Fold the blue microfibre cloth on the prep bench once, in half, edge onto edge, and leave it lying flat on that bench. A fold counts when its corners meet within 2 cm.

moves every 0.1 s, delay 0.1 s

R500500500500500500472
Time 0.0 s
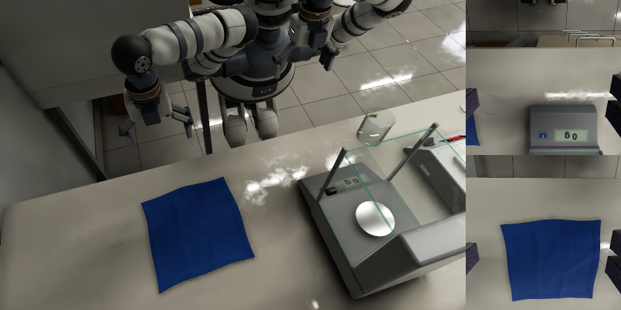C556 R457642357500600500596500530120e503601404 L543629400500600500595500530120e596600430

R505508495501504500500
R514520487503509499460
R522529481504513499460
R526533480504515499460
R530534483504516499460
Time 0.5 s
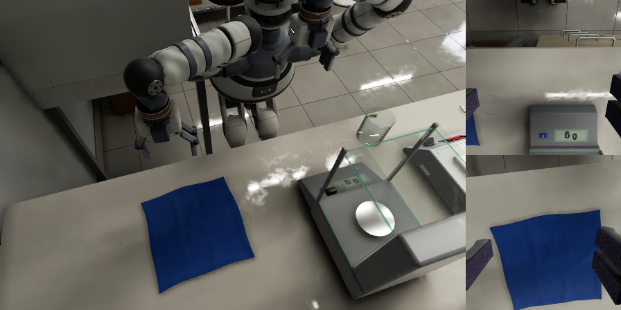C556 R463650351501600504599498516087e505605400 L542629400500600500595500530120e596600430

R533534486504516499460e509509498
R535532491503515498460e503496507
R535530496503514498460e500490511
R533527501503513499460e500490511
R532525503503512499472e499491510
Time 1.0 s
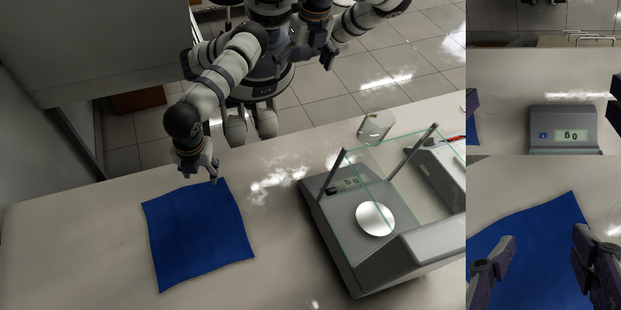C556 R480667347505599511599496489046e509608400 L542629400500600500595500530120e596600430

R524517504502509499500e500494508
R512507502
hold
hold
hold
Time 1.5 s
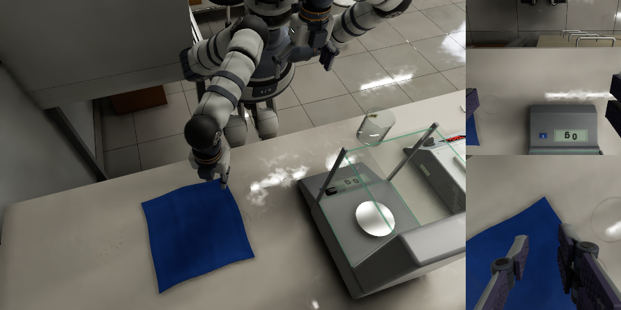C556 R488673348506599513598496479030e510606402 L542629400500600500595500530120e596600430

hold
R501514503e500499501
R503527506e501500501
R504531506e501502499
R503526504e501502498
R501521503e498500498
